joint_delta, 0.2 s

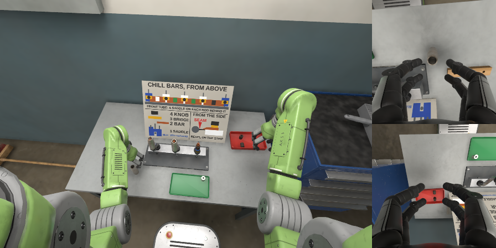R joints 13 -22 80 56 117 151 14, 464 -283 1042, 0 0 -100, -1 100 0, 35, tips 18 -26 146, 18 26 146, -18 26 146, -18 -25 146. L joints 17 -24 53 62 144 110 31, 418 303 849, 0 0 -100, 10 100 0, 48, tips 18 32 147, 18 -32 146, -18 -32 147, -18 32 147. Torso joints 830. Base. Head 5 55. Camera 105 6 1666, 57 5 -82, 9 -100 0

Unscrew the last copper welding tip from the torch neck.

R500500500500500500500501t500500500i500500500m500500500r500500500 L498496524496487525424499t500501500i500500500m500501500r500499500 B500500500 E500500
